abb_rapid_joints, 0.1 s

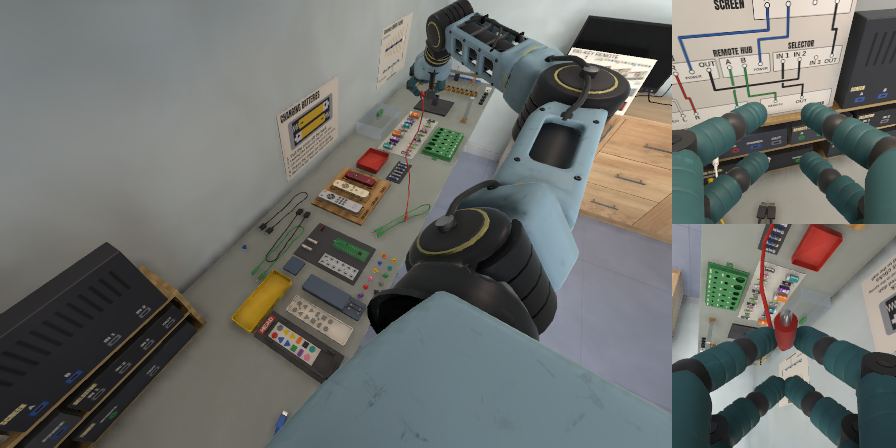R joints 46 102 -47 63 77 -58 -57, 356 -833 1310, 30 -57 -76, 89 46 0, 7, tips 18 -11 131, 19 13 131, -19 6 130, -19 -6 130. L joints 51 132 -105 140 -104 -30 -94, 343 402 1210, 94 -16 -31, -17 -98 0, 20, tips 19 18 131, 19 -18 131, -19 -18 131, -19 19 131. Torso joints 927. Base. Head -54 49. Camera 96 -65 1625, 38 -54 -75, -81 -58 0
T_ROB_R: MoveAbsJ [46.3,101.9,-46.9,63.3,77.0,-58.2,-57.5], vmax, fine, tool0;
T_ROB_R: g_MoveTo 7.3;
T_ROB_R: Set_thumb [18.5,-10.8,130.6];
T_ROB_R: Set_index [18.6,12.7,131.0];
T_ROB_R: Set_middle [-18.6,6.5,130.3];
T_ROB_R: Set_ring [-18.6,-5.7,130.3];
T_ROB_L: MoveAbsJ [51.4,131.8,-105.5,139.7,-104.1,-30.0,-94.5], vmax, fine, tool0;
T_ROB_L: g_MoveTo 19.8;
T_ROB_L: Set_thumb [18.5,17.9,130.9];
T_ROB_L: Set_index [18.6,-18.1,131.0];
T_ROB_L: Set_middle [-18.6,-18.2,130.8];
T_ROB_L: Set_ring [-18.6,18.6,130.8];
Set_torso [927.3];
Set_base [0.0,0.0,0.0];
Set_head [-54.3,48.7];

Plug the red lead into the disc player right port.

T_ROB_R: MoveAbsJ [46.8,103.0,-43.7,65.3,75.2,-60.9,-56.8], vmax, fine, tool0;
T_ROB_R: g_MoveTo 0.0;
T_ROB_R: Set_thumb [18.5,-6.3,128.8];
T_ROB_R: Set_index [18.6,4.7,128.1];
T_ROB_R: Set_middle [-18.6,0.0,127.6];
T_ROB_R: Set_ring [-18.6,0.5,127.4];
T_ROB_L: MoveAbsJ [51.4,131.8,-105.4,139.7,-104.2,-30.0,-94.4], vmax, fine, tool0;
T_ROB_L: g_MoveTo 19.4;
T_ROB_L: Set_thumb [18.5,18.0,130.9];
T_ROB_L: Set_index [18.6,-17.8,131.3];
T_ROB_L: Set_middle [-18.6,-18.9,130.9];
T_ROB_L: Set_ring [-18.6,18.9,130.8];
Set_base [0.1,0.0,0.0];
